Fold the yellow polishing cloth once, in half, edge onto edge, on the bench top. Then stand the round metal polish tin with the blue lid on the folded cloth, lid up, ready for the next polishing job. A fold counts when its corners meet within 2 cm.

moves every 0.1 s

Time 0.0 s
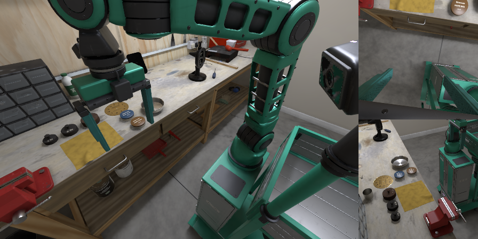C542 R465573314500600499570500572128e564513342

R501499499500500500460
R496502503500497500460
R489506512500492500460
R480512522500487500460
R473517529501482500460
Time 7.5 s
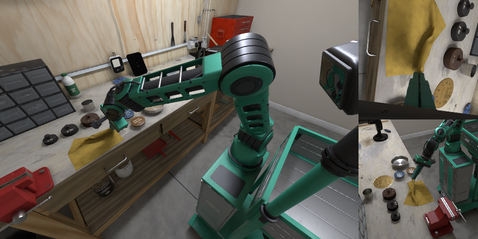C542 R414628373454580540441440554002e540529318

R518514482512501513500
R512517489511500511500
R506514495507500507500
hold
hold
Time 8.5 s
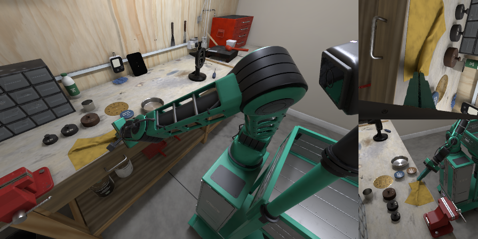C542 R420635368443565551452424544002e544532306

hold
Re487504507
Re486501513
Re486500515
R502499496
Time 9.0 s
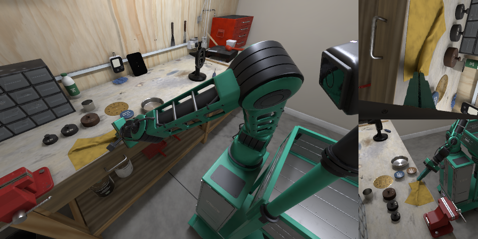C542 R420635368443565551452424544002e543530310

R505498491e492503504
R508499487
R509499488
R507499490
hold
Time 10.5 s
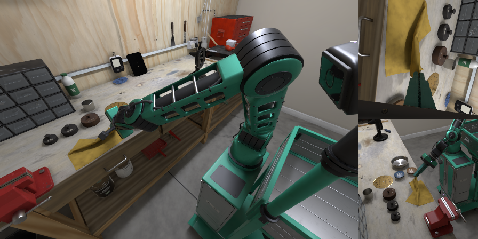C542 R415622372443565551452424544002e545527316

R480502520
R484508516
R491509509
R502507500
R511504490
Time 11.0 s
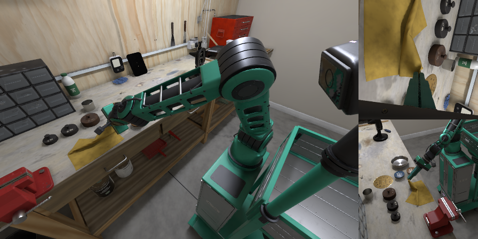C542 R408626380443565551452424544002e537530317

R518504483e500503492
R520507481
R519511482
R518515484
R514515488
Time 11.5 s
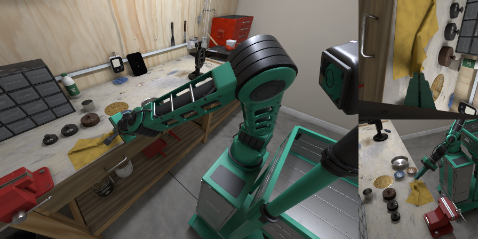C542 R417631372443565551452424544002e543529313

R509511492
R505506496
R502501498
hold
hold
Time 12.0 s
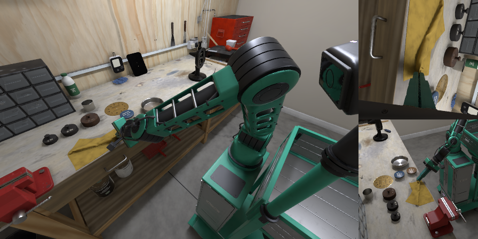C542 R420635369443565551452424544002e543529312

hold
hold
R501499499500500500526
hold
hold
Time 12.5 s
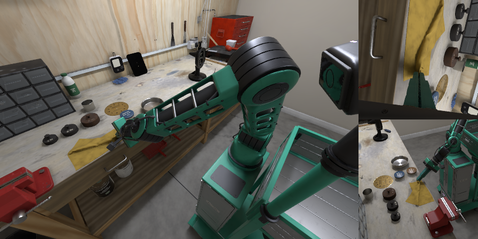C542 R420635369443565551452424544002e543529312

hold
hold
hold
hold
hold
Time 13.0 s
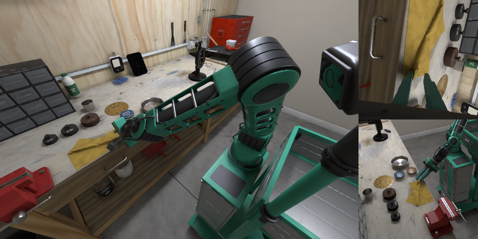C542 R420635369443565551452424544028e543529312

R502495496
R506486491499500499500
R500480488494499497500
R485478488487498493500
R472481490483497490500
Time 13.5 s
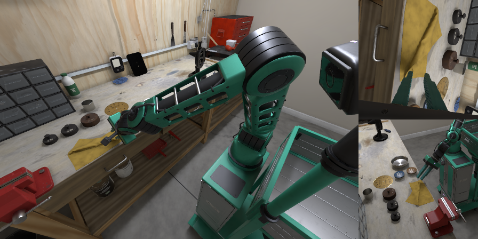C542 R418628364446572543448431550028e546526318

R466484493481496489500
R465489495482496490500
R465492497483497491500e447523536
R467496495483497491500e444528542
R469500497483497491500
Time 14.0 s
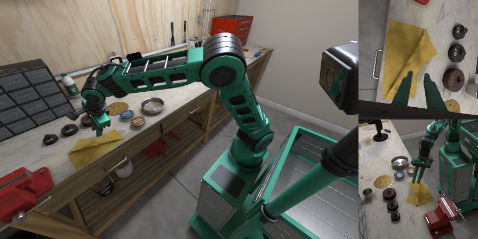C542 R398623361460591513434462565028e527532335

R470501497484497492500
R472502497485497492500
R474504497486497493500
R474505498486497493500
R478504498488498494500
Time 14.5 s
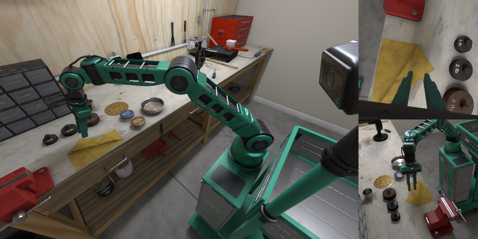C542 R384624360473596490427487568028e502554363

R482504501490499496500e457577536
R490502499493499497500e469563520
hold
R502501499498500500500
R503500499
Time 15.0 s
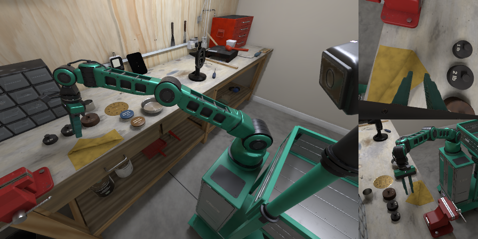C542 R376625360480595476426501567028e492573372

hold
R502504498
R497514499
R494521499
R494527499
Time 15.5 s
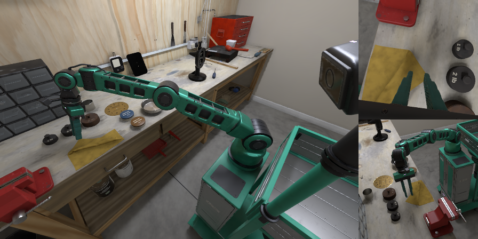C542 R374631360480595476426501567028e489579372

R497525498e488531499
R500519498e493519500
R503511498
R504505499
R504503499
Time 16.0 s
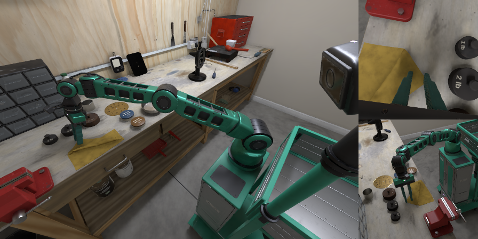C542 R371639360480595476426501567028e488581371

hold
hold
R505503498500500500492
R507503497
R507503496
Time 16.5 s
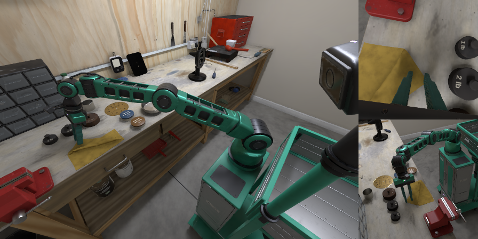C542 R371639360479595476426501567028e489579371

R507503495
R507503495
R507502495500500500492
R507502495
R506502495500500500495
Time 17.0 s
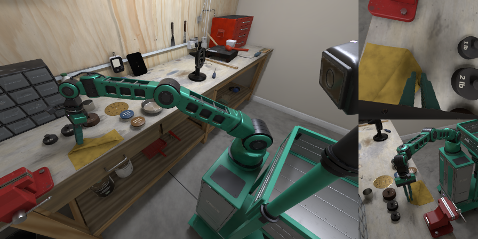C542 R373639359479595476426500567012e491574371

R505502496
R504502497500499499497
hold
hold
hold
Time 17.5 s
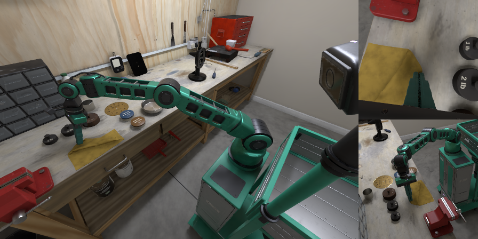C542 R373639358480595476425501567002e491574371

R505492496500502500497
R507482494500504500500
R510476489501509501500
R513479486501514500500
R516480481500516500500
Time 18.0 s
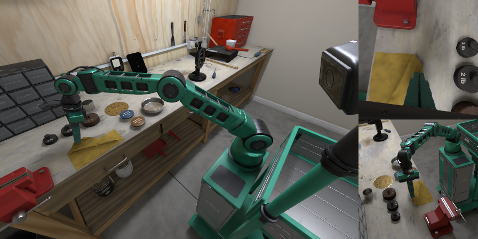C542 R376632355477595479433501574002e497562367

R515488478500517500500
R515491475501517500500
R514495473501517500500
R511500473500517500500
R509504472500517500500
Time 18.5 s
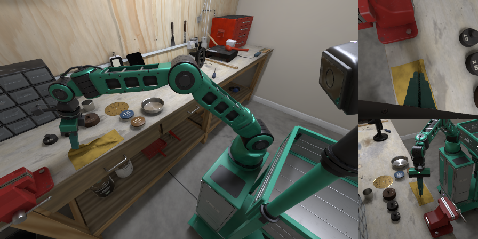C542 R383627341471595487463501593002e507547354

R508510474501517500500
R506514477501516500500
R503517484500513500500
R502517491500509500500
R502510496500505500500
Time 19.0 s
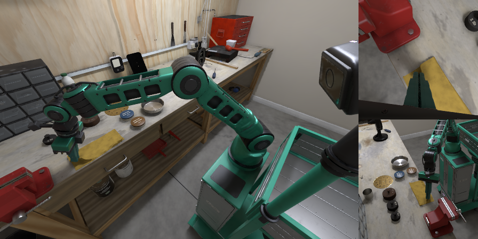C542 R385635331469595496489501599002e509546345

hold
hold
R501499499
R501499499500500500520
hold
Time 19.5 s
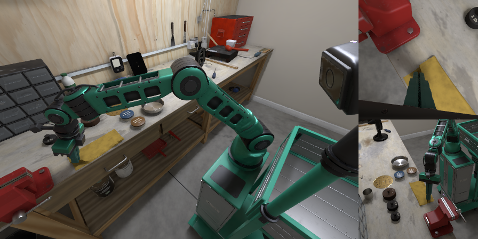C542 R385636331469595496490501600002e509546344

hold
hold
hold
hold
hold
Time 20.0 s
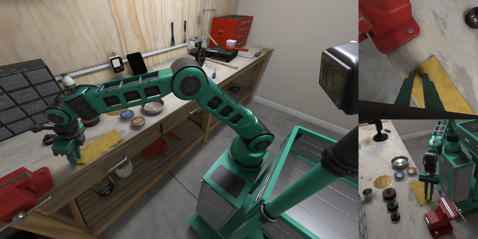C542 R385636331469595496490501600022e509546344

hold
R502499498
R502499493501500496500
R503498487501501492500
R503500485501502490500
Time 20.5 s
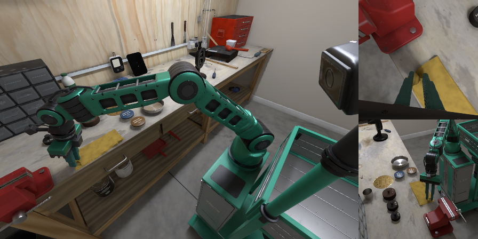C542 R386636328475597497491501600022e506550342

R503499486501503490500
R503504487501503489500
R504506487501502490500
R505509489501501493500
R504508493
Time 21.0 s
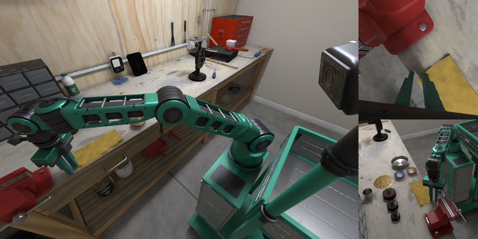C542 R387638321492600499495501600022e495567336

R503506496500500499500
R502502498
hold
hold
R503490500
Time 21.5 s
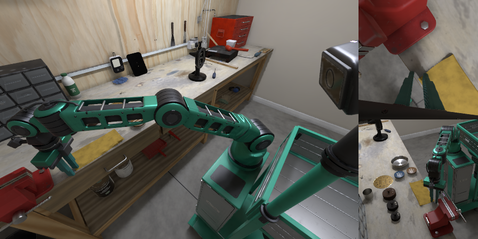C542 R387639321493600499495500600022e495568335

R505480504
R513477515500504500500
R522484527500510499500
R527490535499515499500
R531496539499519498500
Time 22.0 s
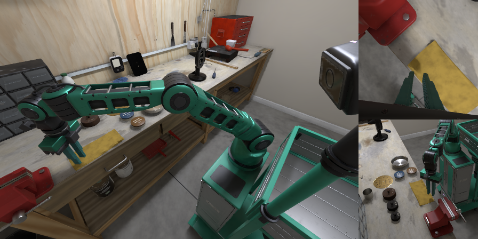C542 R393631329494600500506501600022e503554342

R531499540500521498500
R531500539500521498500
R532499540500521498500
R532499540500520498500
R531501538499520497500
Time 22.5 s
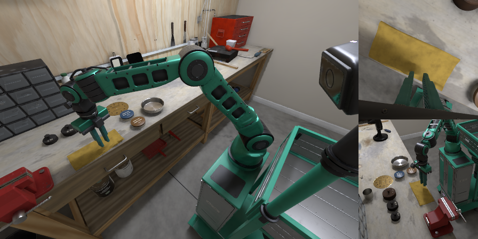C542 R412631354497600500547501588022e516539355

R530502537499519497500
R527503531500514498500
R522505522500509499500
R517510511
R511514499
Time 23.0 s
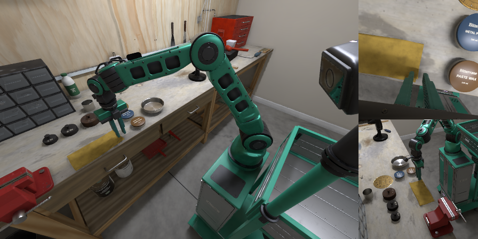C542 R425635368500600499566501575022e525532365

R507514493
R506513495
R504507497
R502502498
hold
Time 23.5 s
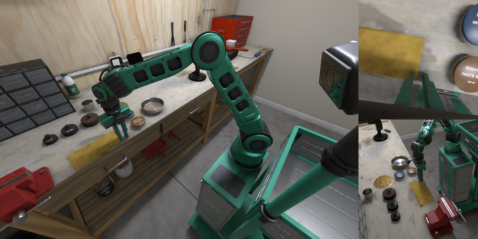C542 R427640366500600499566501575022e525532366

hold
R501492499500500500540
R501481500500500500540
R500469506500500500540
R498464514500500499540
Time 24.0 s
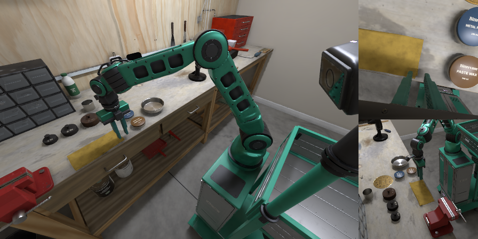C542 R427634367499600499566501575029e527530365

R496468527500500500540
R494477536500500500540
R493484543500500500518
R492490545
R493493544
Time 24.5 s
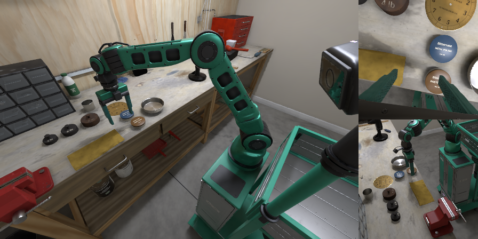C542 R424621385500600499566501575103e525532370

R494494539
R496494531
R497496522
R499497511501500500500
hold
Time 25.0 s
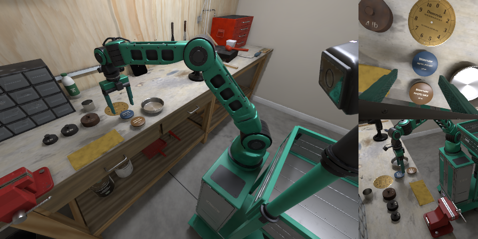C542 R421619403500600499566501575103e521536375

hold
R500509507
R500520513
R500532514
R500536508
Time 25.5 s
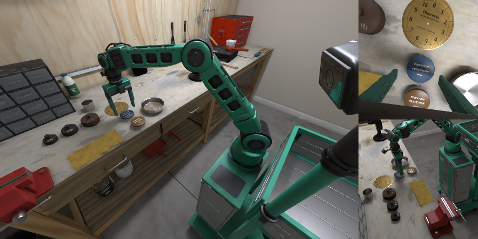C542 R421627408500600500566500575103e520538378

R501534504
R501523500
R501511499
R501503499
hold
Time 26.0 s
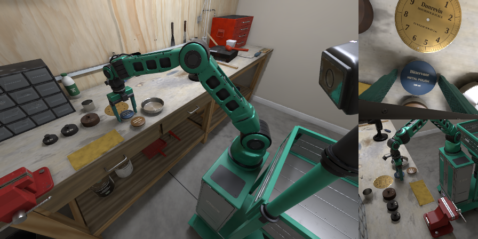C542 R421638409500600500566500575103e518541380

hold
R501499499500500500492
hold
hold
hold
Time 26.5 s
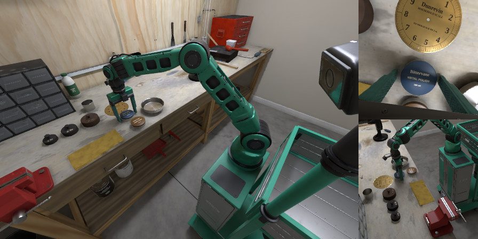C542 R421638409500600500566500575100e518541380

R501499499500500500492
R501499499500500500492
R501499499500500500492
R501498499500500500492
R501498499500500500492
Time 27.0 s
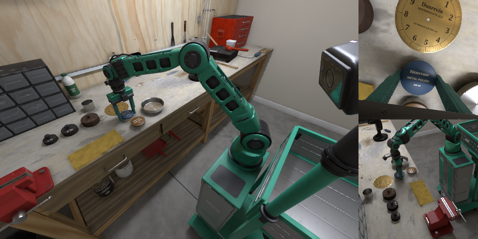C542 R420638409500600499566500575084e518541380

hold
R501499499500500500492
hold
hold
R501488499
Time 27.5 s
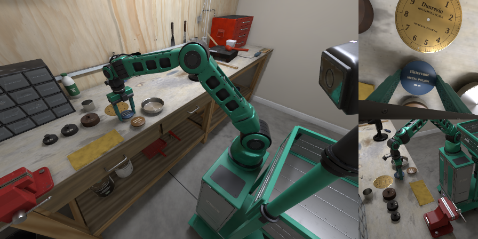C542 R420638409500600499566500575083e518541380

R501475498
R499465493
R496463485
R491475471500501500500
R486489458
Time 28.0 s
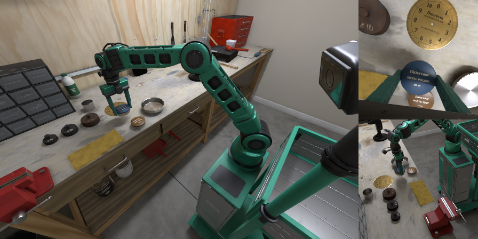C542 R418623402500600499566501575083e518539375

R484499452
R483500451500501501500
R483502451
R484502452500501500500
R484501452
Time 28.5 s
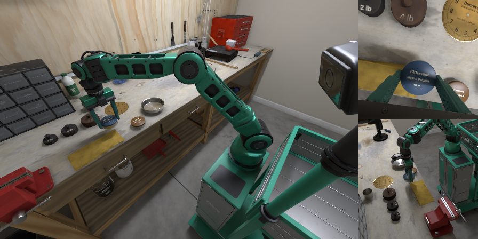C542 R408624376500600499568501574083e511544363

R484501452
R485503452500501500500
R486508455
R490519467
R495528481500500501500
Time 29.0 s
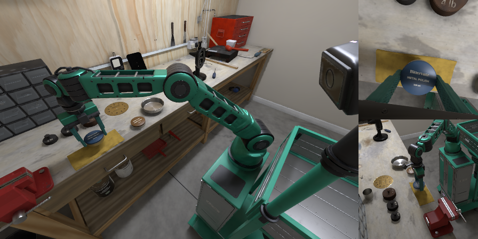C542 R399629353501600500568500573083e502553351

R498526492
R501517497
R502508499
hold
hold
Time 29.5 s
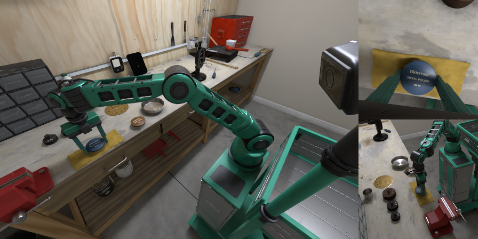C542 R399638351500600499568501573083e502554351

hold
R501499500500500500525
hold
hold
hold
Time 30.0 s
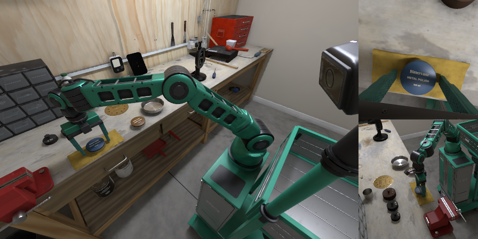C542 R399638351500600499568501573108e502555351

hold
hold
hold
hold
R501494499
R501486499
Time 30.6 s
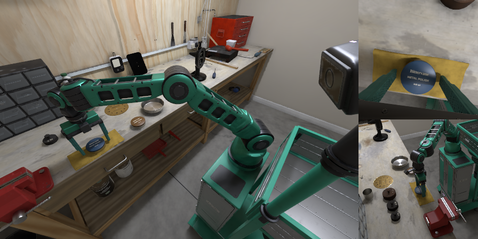C542 R399636351500600499568501573108e502555351

R502475499
R503466498
R505461495
R510460491
R514462488
